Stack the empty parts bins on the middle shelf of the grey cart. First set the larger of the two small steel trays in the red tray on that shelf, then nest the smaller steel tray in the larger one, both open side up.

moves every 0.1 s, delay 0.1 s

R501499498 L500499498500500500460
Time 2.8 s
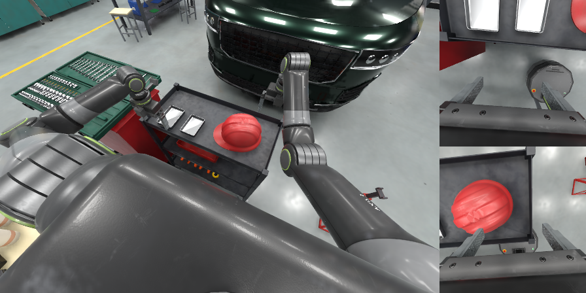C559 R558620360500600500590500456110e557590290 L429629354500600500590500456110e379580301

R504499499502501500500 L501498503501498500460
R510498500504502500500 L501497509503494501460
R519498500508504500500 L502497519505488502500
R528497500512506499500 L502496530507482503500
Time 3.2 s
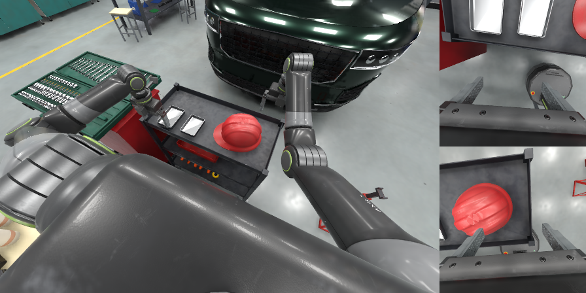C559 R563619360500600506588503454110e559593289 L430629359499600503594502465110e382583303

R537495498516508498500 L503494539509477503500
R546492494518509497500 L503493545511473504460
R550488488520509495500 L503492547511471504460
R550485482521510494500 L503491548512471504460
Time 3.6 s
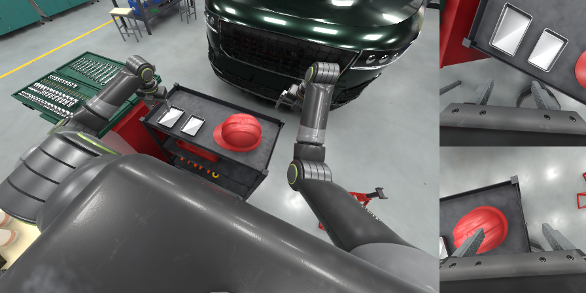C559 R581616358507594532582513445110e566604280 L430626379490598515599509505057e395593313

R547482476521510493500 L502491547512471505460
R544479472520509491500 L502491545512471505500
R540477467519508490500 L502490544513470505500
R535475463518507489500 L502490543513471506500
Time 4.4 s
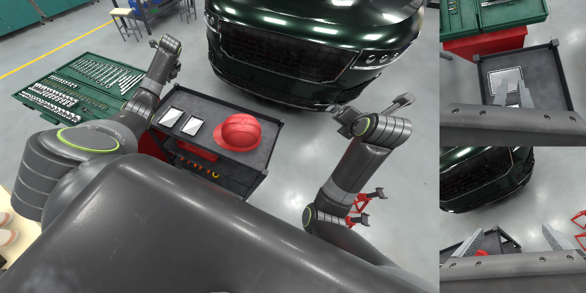C559 R611595330540557571576523439110e578623251 L432618419453585525555505583017e433593337

R505486479507502494500 L501491521510485506500
R503490486505501496500 L500493513508491504500
R502494491 L500496506505495502500
hold
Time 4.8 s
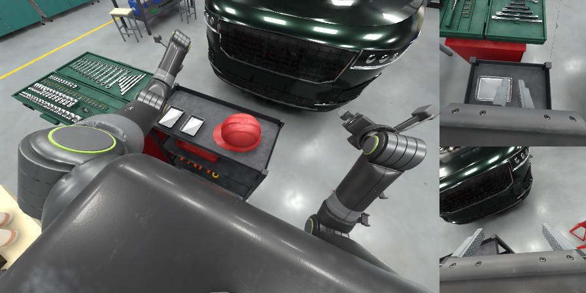C559 R612592325544551574576523439110e579625246 L432616424446580526543500590017e441589341

hold
hold
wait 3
R501499497 L500498497
hold
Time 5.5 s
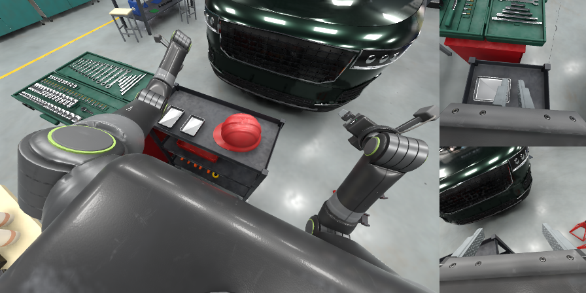C559 R612592324544551574576523439110e579625245 L432616424446580526543500590017e441589341

hold
hold
R501501499 L501499498
R501505499e500505501 L501504498e504503502
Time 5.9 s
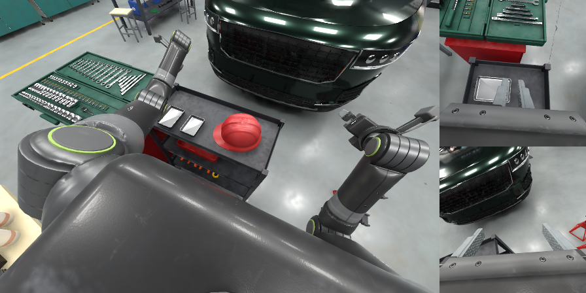C559 R612592324544551574576523439110e580625245 L432616424446580526543500590017e441589341

R500511498e500512501 L500510498e504510502
R500517498e500518502 L500516498e504516502
R500521499e500521500 L500520498e504519502
R501525499e497522498 L501524498e505520501
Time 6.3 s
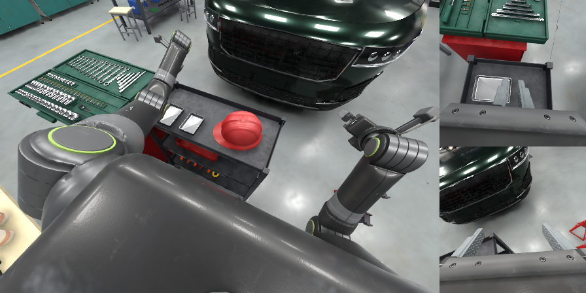C559 R612592324544551574576523439110e579626245 L432617424446580526543500590017e441590341

R501524498e497521497 L501523498e505519501
R500519498e499519500 L500518498e504517502
R500517498e500519502 L500517498e504517502
R500517499e501519502 L500517498e504517502
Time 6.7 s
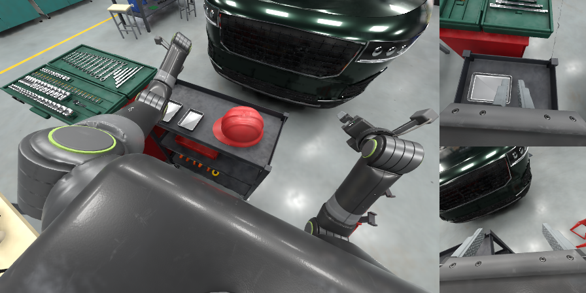C559 R612594324544551574576523439110e578625244 L432618424446580526543500590017e441589341

R501519499e501519501 L501518499e504518502
R501519498e501519501 L501517499e504517502
R501520498e500520500 L500518498e504518502
R500518498e501519501 L500517498e503518502
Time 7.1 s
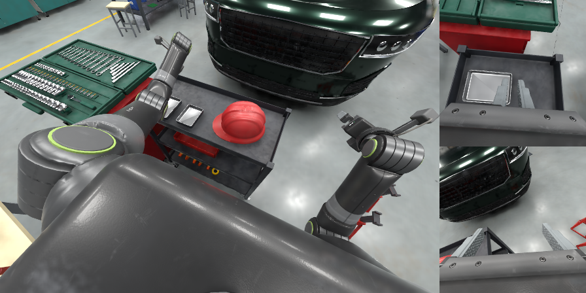C559 R612594324544551574576523439110e578625244 L432618424446580526543500590017e442589341

R500519499e501519502 L500518498e504518502
R500519499e501520501 L500518498e504518502
R501519499e501520501 L500518498e504518502
R501519498e500520501 L501519498e504518502
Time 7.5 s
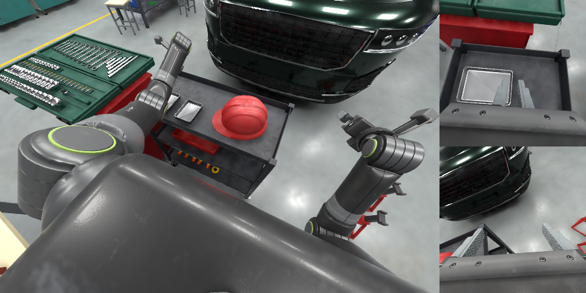C559 R612594324544551574576523439110e578625244 L432618424446580526543500590017e441589341

R500518498e501519501 L501518499e504518502
R500518498e500519502 L500518499e504518502
R500519499e500520501 L500518498e503518502
R501519499e501519502 L500517498e503518502
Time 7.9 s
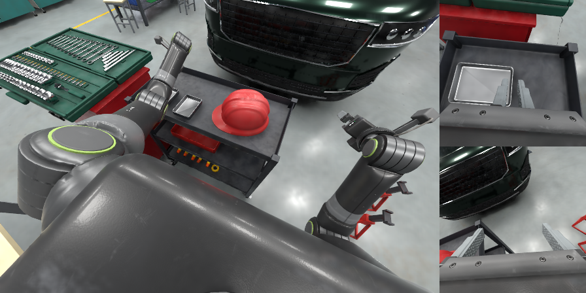C559 R612593324544551574576523439110e578626244 L432618424446580526543500590017e442590341

R501514499e504517504 L500513498e503516503
R501508499e504511505 L500507499e503510503
Re502504503
L500498498
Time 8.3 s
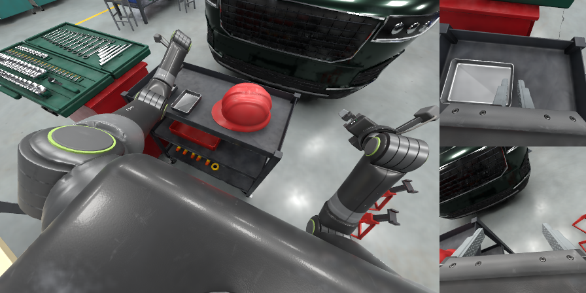C559 R612592324544551574576523439110e580625246 L432616424446580526543500590017e441589341

hold
R500500498
hold
R500500499 L500502499
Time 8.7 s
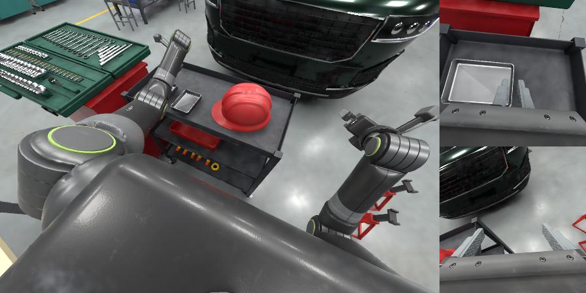C559 R612592324544551574576523439110e580625246 L432616424446580526543500590017e441589341

L500511500500500501500
L499519500
L499524500
L499523500500499500500
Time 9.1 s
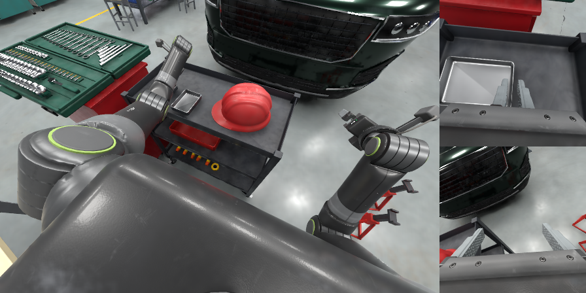C559 R612592324544551574576523439110e580625246 L432625425445580526543500590017e443591340

L500519499
L501512498
L500505497
L500500498
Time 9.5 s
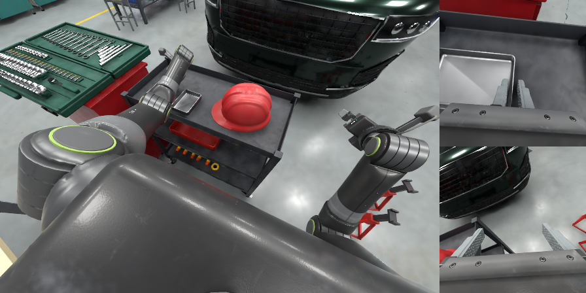C559 R612592324544551574576523439110e580625246 L431630425445580525542500591017e444592340

hold
L500499499500500500483
hold
hold
hold
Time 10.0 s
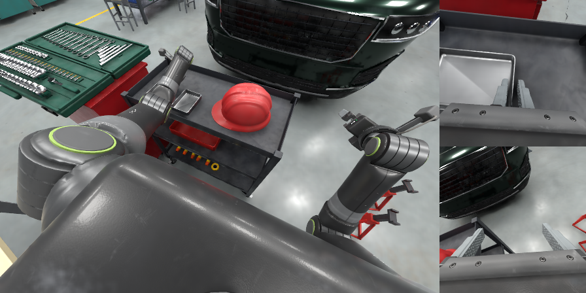C559 R612592324544551574576523439110e580625246 L431630425445580525542501591005e444592340

hold
hold
L501497498
L501493498
L500487498
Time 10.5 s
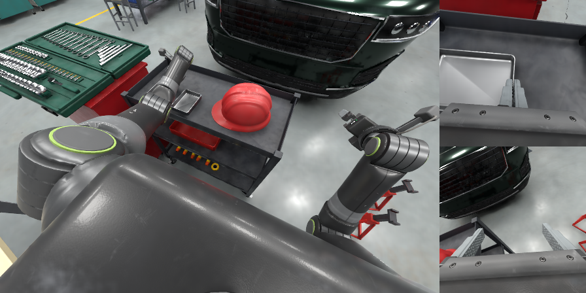C559 R612592324544551574576523439110e580625245 L432629425445580525542500591002e444592340

L500479498
L501474499
L500474499
L500477498
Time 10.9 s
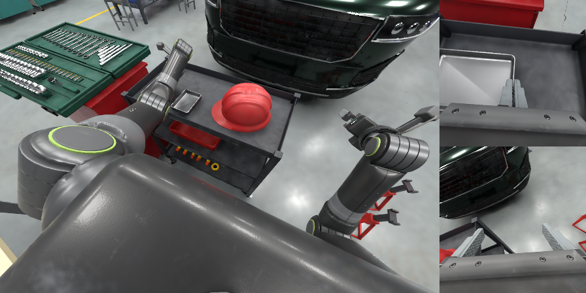C559 R612592324544551574576523439110e580625245 L432620425445580525542500591002e442590341

L500487498
hold
hold
L501498498
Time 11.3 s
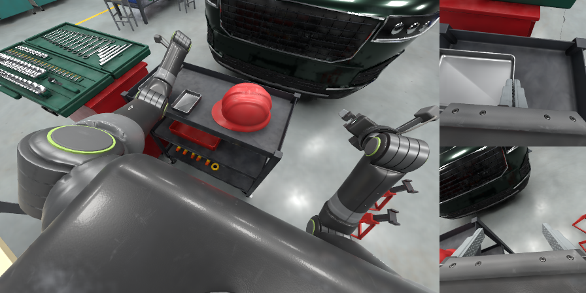C559 R612592324544551574576523439110e580625245 L432617425445580525542500591002e442589342

L500497496500501500500
L496496490499503500500
L491493483499505500500
L486490474500507500500
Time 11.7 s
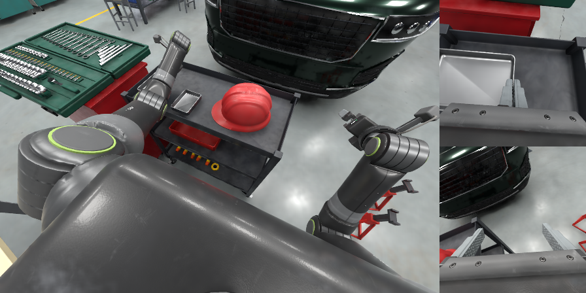C559 R612592324544551574576523439110e579625245 L430616421447580527546500589002e437592339

L483488467501510500500
L481488461502512500500
L481489456502512502500
L480491450503511504500
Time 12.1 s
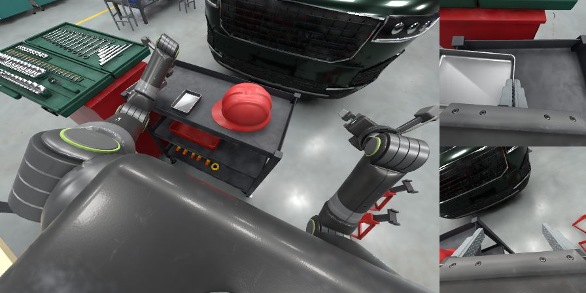C559 R612592324544551574576523439110e580625245 L423612408452579537559498581002e415598326

L480495445504510505500
L482500441503508505500
L485507440502505506500
L490517444500504505500
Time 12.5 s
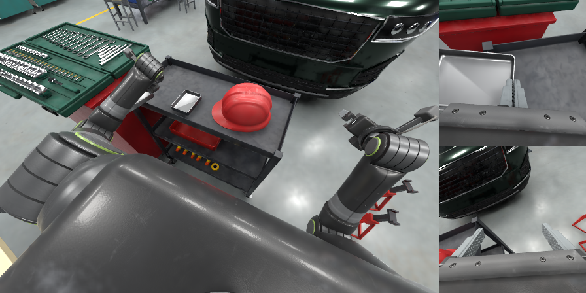C559 R612592325544551574576523439110e580625246 L416611384452573548570499571002e391594306

L496528450497505503500
L505540460495509500500
L513550469494515498500
L521554480494521497500
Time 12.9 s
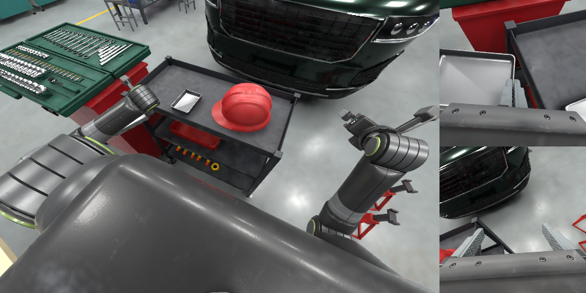C559 R612592325544551574576523439110e580625246 L416626365456574551578503562002e386601287

L528555490496526497500
L534553500500529497500
L539551508503531498500
L543547515506532499500
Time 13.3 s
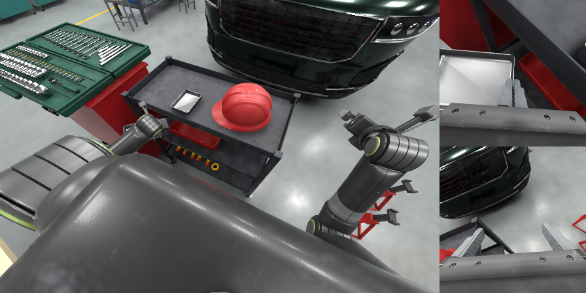C559 R612592325544551574576523439110e580625246 L429650362482577561596501526002e396615270

L545542521509530499500
L548536527511526500500
L550531531511523501500
L551526535511519501500
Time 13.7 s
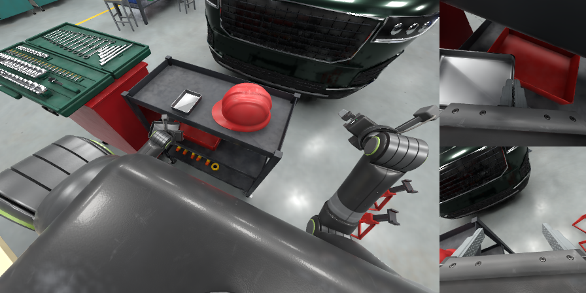C559 R612592325544551574576523439110e580625246 L451671375514567573598501480002e412626269

L549523536510516502500
L547523533508512502500
L543526528503509502500
L537532520493506503500
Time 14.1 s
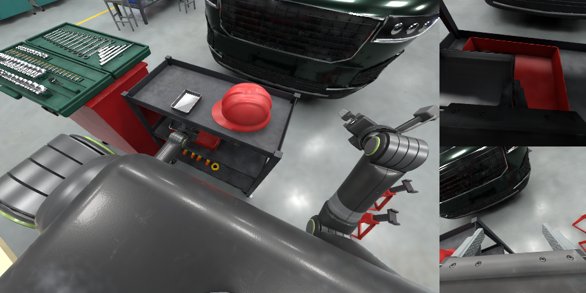C559 R612592325544551574576523439110e580625246 L471683389528560575592506461002e431631281

L530534513485504504500
L523529506481503505500
L514523501482502505500
L507521498489501503500
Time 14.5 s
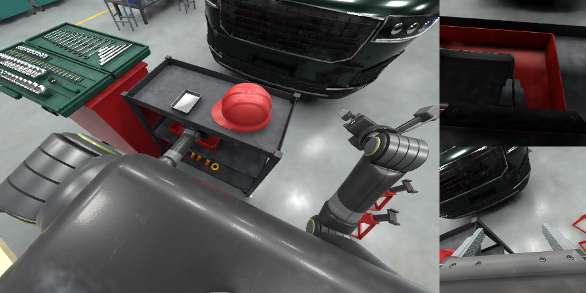C559 R612592325544551574576523439110e579625246 L481695392527576559590502456002e443628296

L502520498496500501500
L500515499
L499509500
hold
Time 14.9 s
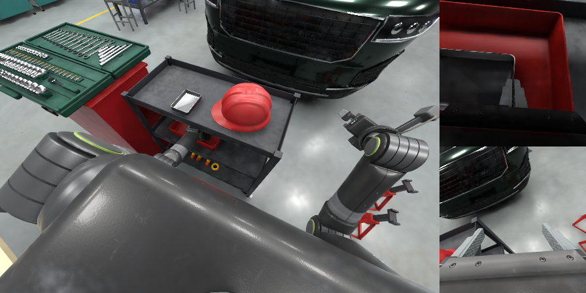C559 R612592325544551574576523439110e579625246 L482704392526580553590500456002e446627300

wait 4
L500500499
L500500500
hold
hold
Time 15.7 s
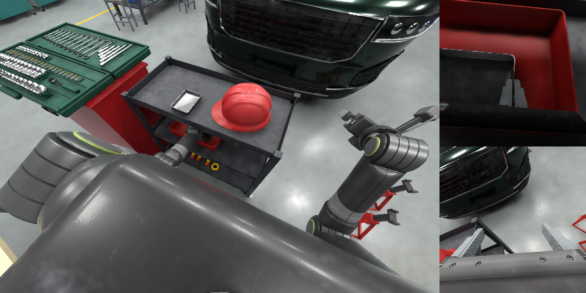C559 R612592325544551574576523439110e579625246 L482704392526580554590500456002e447627301

L500499499
hold
L500499499500500500500
hold
hold
L500499499500500500515
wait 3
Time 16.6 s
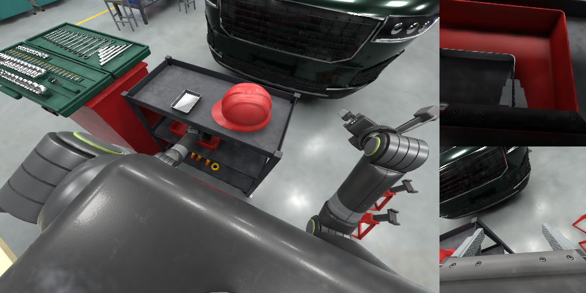C559 R612592325544551574576523439110e580625246 L482704392527580554590500456002e446627300

hold
hold
L500495500501500500500
L500488501503500499500
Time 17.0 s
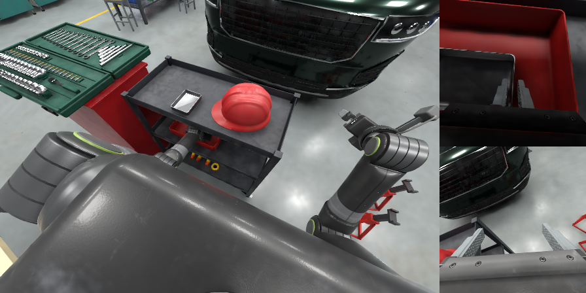C559 R612592325544551574576523439110e580625246 L482704392527580554590500456017e446627300

L498481498505501497500
L496475494507502495500
L490470487509504493500
L483466477510507491500
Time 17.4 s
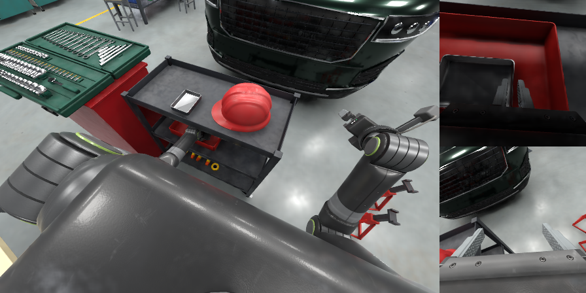C559 R612592325544551574576523439110e579625246 L481695390532574560589499454017e438630291

L477462469509510491500
L475457465507513491500
L474455463506515492500
L475455462505516493500
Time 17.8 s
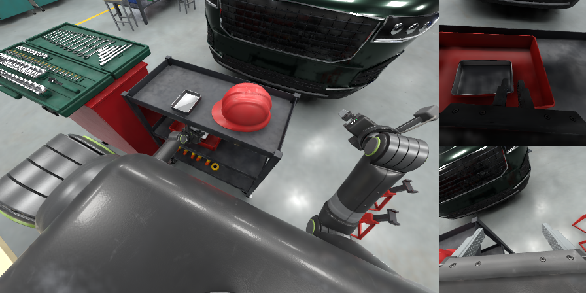C559 R612592325544551574576523439110e580625246 L469676375553560560578494438017e415626275

L476454463503517494500
L477452464502519496500
L479449466501522499500
L481447469500524502500
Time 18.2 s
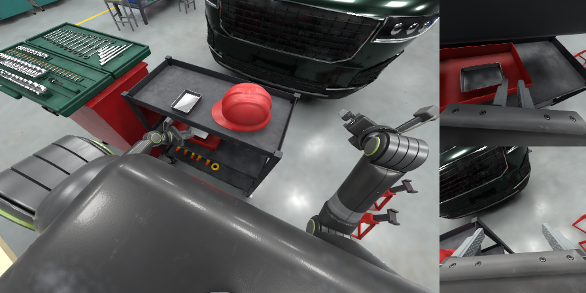C559 R612592325544551574576523439110e580625246 L459655360570556544557493418017e389609271

L484447474498527504500
L487448480497530506500
L490450489496532506500
L492453498496532506500
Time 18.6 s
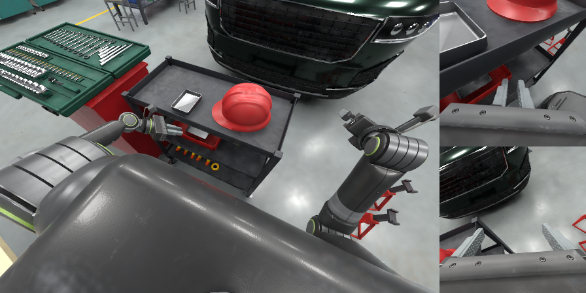C559 R612592325544551574576523439110e580625246 L453634351577563509519492402017e374582285

L493455507498531506500
L495458516500528506500
L497467526503525506500
L500480535507521506500
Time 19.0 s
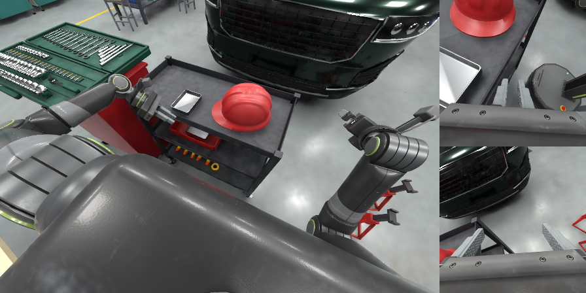C559 R612592325544551574576523439110e580625246 L451618356569569480482491402017e380579304

L502491538508517506500
L504500535508513506500
L504504528506509506500
L502503517504505505500
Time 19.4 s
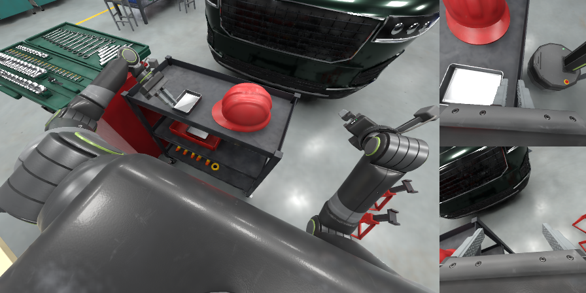C559 R612592325544551574576523439110e580625246 L451616371557577473459498409017e397587319

L501501508
L501500502501501501500
L501500500
hold
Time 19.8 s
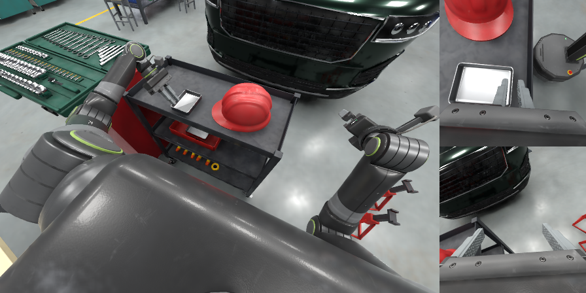C559 R612592325544551574576523439110e580625246 L452617375554580473456499410017e400588322

hold
L499507499501499500500
L499517499
L499522499501499500500
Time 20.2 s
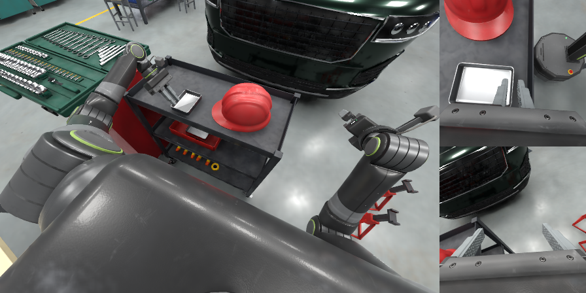C559 R612592325544551574576523439110e580625246 L451619375554580474457500410017e400590321

L500521499
L500518498
L500513498
L500507499
